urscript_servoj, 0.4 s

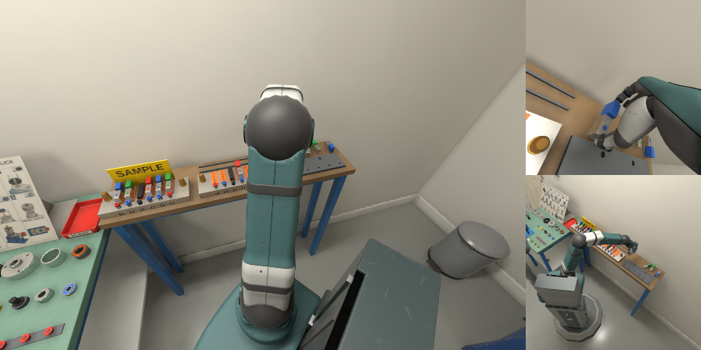R joints 59 16 101 25 -9, 362 -492 112, -7 -7 -99, 62 -79 1, 43, tips 15 8 124, 15 87 125, 7 44 63. Torso joints 544. Base. Head -53 44. Camera -10 107 600, 43 -57 -69, -80 -60 0
servoj([1.0359, 0.2712, 1.7619, 0.4431, -0.1655])
rq_move(141)
set_thumb([0.015, 0.008, 0.124])
set_index([0.015, 0.087, 0.125])
set_middle([0.007, 0.044, 0.063])
set_torso([0.544])
set_base([0.000, 0.000, 0.0000])
set_head([-0.9239, 0.7677])

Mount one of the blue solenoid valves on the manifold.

servoj([0.8545, 0.0761, 2.0186, 0.3866, -0.1775])
rq_move(182)
set_thumb([0.016, 0.028, 0.123])
set_index([0.016, 0.066, 0.123])
set_middle([0.007, 0.045, 0.063])
set_base([0.000, 0.000, 0.0003])
